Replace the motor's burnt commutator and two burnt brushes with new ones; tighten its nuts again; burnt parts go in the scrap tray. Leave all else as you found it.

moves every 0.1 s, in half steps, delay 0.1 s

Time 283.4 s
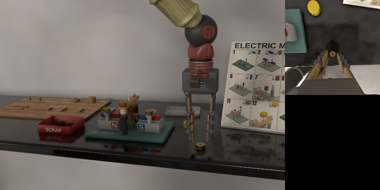C515 R537578451500600501596500472035e458445421

R497496499
hold
R497504499
R498516497
R498526497
R498526497
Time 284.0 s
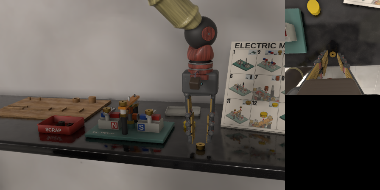C515 R537580451500600501596500472035e458446421

R496518498
hold
hold
hold
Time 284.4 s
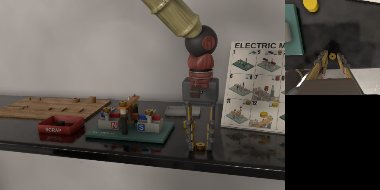C515 R537585451500600501596500472035e459449422

hold
R499496498499500498485
hold
R497496499500500500500
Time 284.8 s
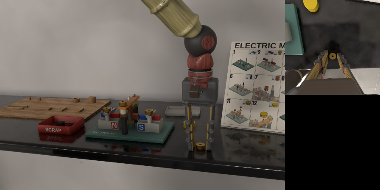C515 R537585451501600501596500472035e459449422

hold
hold
hold
hold
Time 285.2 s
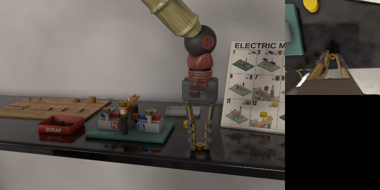C515 R537585451501600501596500472024e459449422

hold
R496488498500500500496
R496472498
R489456509500484500500
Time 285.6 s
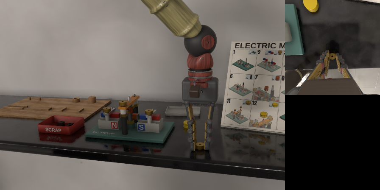C515 R537584451501600501596500472024e459449422

R474446527500454500500
R456446547500428500500
R441448562500414500500
R434452569500408500500
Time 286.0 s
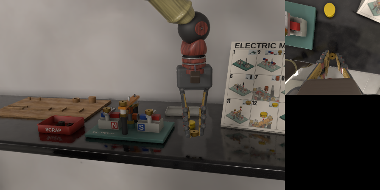C515 R532575456501600501600499502023e454441424

R431454573500404500500
R431454573500402500500
R431454573501402502500
R430454571499404503500
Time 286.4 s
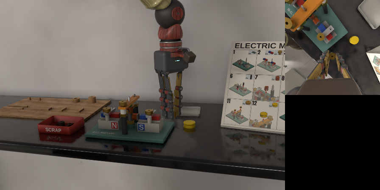C515 R518566472501600500575499566023e445431431

R429454572498404501500
R431456573500402500500
R431456573501404502500
R436460565501412502500
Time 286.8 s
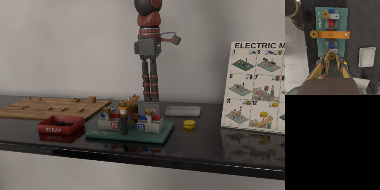C515 R503557488501600500514500599023e435424439

R445466557501424502500
R458480543501442502500
R471494529501458502500
R482504513500474500500
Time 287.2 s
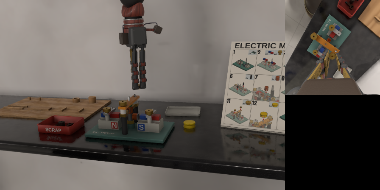C515 R492551500501600500459501591023e427420444

R493506504
R496504500
R496504498
hold
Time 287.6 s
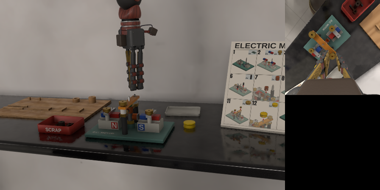C515 R490553503501600500449501586023e427421445

hold
R499496498
hold
hold
